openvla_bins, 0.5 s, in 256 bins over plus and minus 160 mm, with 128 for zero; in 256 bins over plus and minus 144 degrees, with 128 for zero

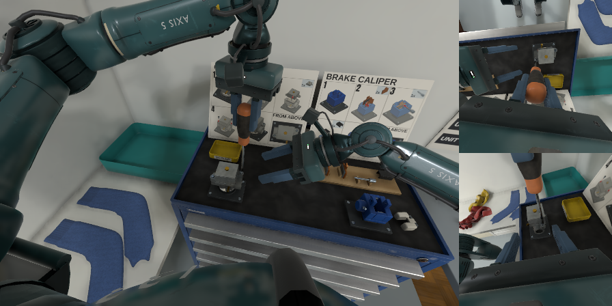R 89 33 465, -81 27 51, 21 -68 70, 66. L 33 -66 412, 1 72 70, -86 -36 37, 29. Base. Head 15 44. Camera 474, 0 -72 -70

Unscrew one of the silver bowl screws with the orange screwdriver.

128 128 128 128 128 128 152 126 129 126 128 88 88 0 128 128 128 128 128
